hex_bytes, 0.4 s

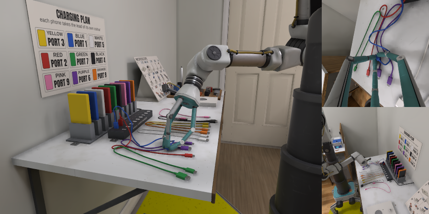R 18 269 582, -40 77 -50, 47 64 60, 4, tips 0 -4 198, 13 4 201, -8 3 201. Base. Camera 286, 0 25 97, 100 2 0

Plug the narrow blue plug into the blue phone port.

7FE77F766800800800FFF8008008007757ED7CE81B7EA7FC800800800
